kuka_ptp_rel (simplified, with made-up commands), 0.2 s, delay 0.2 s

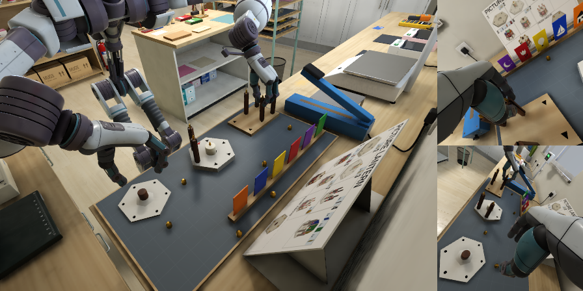R joints 92 57 -52 89 105 -83 -52, 742 -326 214, 0 0 -100, 17 99 0, 62, tips 21 17 153, 30 99 155, 5 99 155. L joints 124 61 -109 124 48 -64 76, 681 228 125, 0 0 -100, -100 -1 0, 8, tips 22 -42 152, 30 -73 155, 6 -68 154. Torso joints 429. Base. Camera 1161 -437 610, -57 49 -66, 70 71 -7

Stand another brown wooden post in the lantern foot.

R: PTP_REL {A1 1.06, A2 0.01, A3 0.36, A4 0.06, A5 0.17, A6 -0.66, A7 0.40}
R: GRIP(62.0)
L: PTP_REL {A1 3.88, A2 -1.11, A3 -0.22, A4 0.29, A5 3.12, A6 -0.75, A7 -1.01}
L: GRIP(0.0)
SET_torso({t1 -8.5})
